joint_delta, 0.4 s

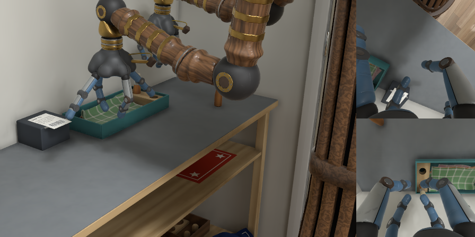R joints -14 32 15 69 -7 -94 -53, 789 -173 173, 9 1 -100, 60 80 7, 42, tips 0 -31 179, 30 0 179, 0 31 179, -31 0 179. L joints -17 3 20 107 -1 -110 -8, 548 263 159, 0 0 -100, -100 7 0, 50, tips 0 35 179, 146 0 157, 0 -35 179, -145 0 158. Torso joints 609. Base. Camera -531 1216 700, 61 -70 -37, -75 -67 3

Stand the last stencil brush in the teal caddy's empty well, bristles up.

R513417530637506424444501t500499500i500500500m500501500r499500500 L500500500500499500500501t500500500i499500500m499499500r501500500 B500500500
